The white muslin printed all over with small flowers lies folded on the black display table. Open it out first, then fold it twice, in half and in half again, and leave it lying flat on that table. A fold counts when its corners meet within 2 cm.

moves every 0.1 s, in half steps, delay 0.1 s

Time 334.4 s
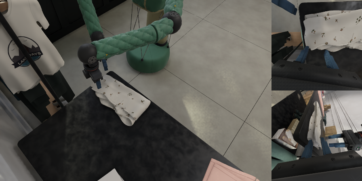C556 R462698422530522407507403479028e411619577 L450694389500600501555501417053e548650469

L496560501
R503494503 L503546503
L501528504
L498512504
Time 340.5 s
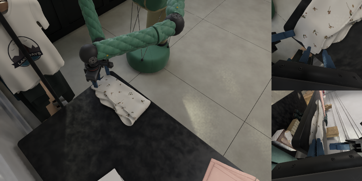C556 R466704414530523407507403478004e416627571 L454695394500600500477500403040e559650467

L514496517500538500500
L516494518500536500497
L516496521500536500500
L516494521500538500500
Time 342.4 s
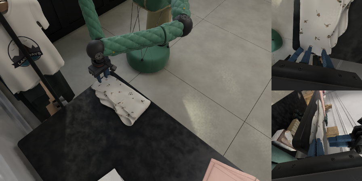C556 R466704414530523407507403478004e415627571 L460695400500600500433500426034e569651466

L496510493500500500511
L491526484500500500519
L487540488
L486540496
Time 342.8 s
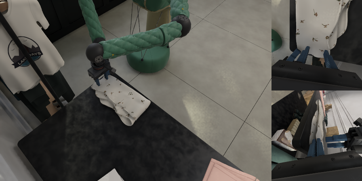C556 R466704414530523407507403478004e415627571 L458700398500600501433500426053e566653466

L488530505
L494522508
L497510508
R503494503497500500510
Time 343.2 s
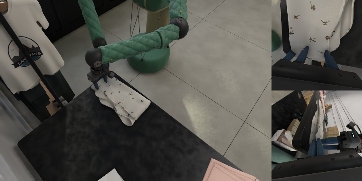C556 R466704414530523407507403478004e416627571 L457706398500600500433500426053e565656466

R503492503497500500506
R503492503500500500500
R503492503
R503490503500500500506
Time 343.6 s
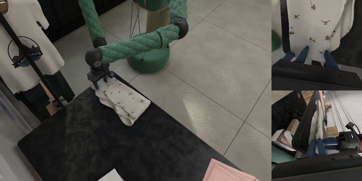C556 R466703414530523407507403479009e416627571 L457706398500600500433500426053e565656466

hold
R500492506
R499492517
R495492531500500500503
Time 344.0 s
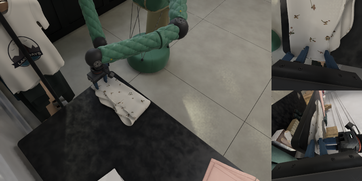C556 R466703415530522407507403479015e415626572 L457706398500600500433500426053e565656466

R484488546
R471486555500500500506
R452478563e447498540
R447472564e444496546
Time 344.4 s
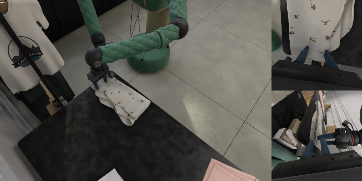C556 R460700425529522407507403479024e408619579 L457706398500600500433500426053e565656466

R461476544e458506534
R487486519e480524507 Le479502503
Re495528494
R503498500 L501500502
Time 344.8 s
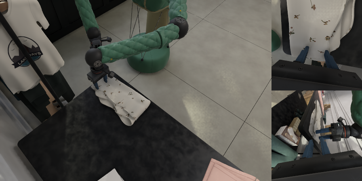C556 R455698431530523407507403479024e403616584 L457706398500600500433500426053e565655466

hold
hold
L500500503
R500496503
hold
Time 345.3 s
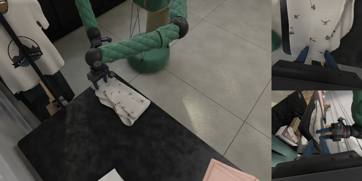C556 R455698430530523407507403479024e404616584 L457706398500600500433500426053e565655466

hold
hold
L501488504
L501476504
L503458503
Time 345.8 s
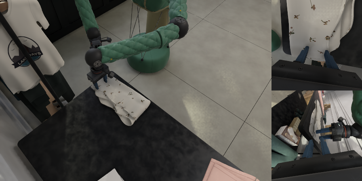C556 R455698430530523407507403478024e404616584 L457705398500600500433500426053e565655466

L508444503
L524428503
L538424504
L558428506e531476499
